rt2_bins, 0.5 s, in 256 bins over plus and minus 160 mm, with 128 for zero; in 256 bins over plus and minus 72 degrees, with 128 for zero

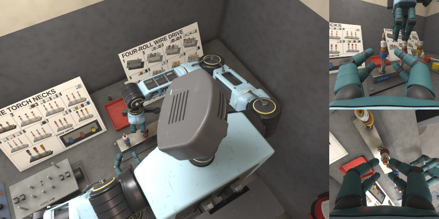R 366 53 176, 0 1 -100, -90 44 0, 19, tips 19 -18 131, 19 18 130, -19 17 131, -19 -17 131. L 290 151 120, 90 -38 22, -39 -92 0, 42, tips 19 29 131, 19 -30 132, -19 -29 131, -19 29 131. Base. Camera -88 165 1079, 45 -23 -86, -49 -87 -2

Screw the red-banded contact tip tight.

0 115 129 128 127 128 206 211 128 128 128 128 128 128 128 128 128 128 128 128 128 128 128 128 128 128 159 128 128 128 128 128 128 128 128 128 128 128 128 128 128 128
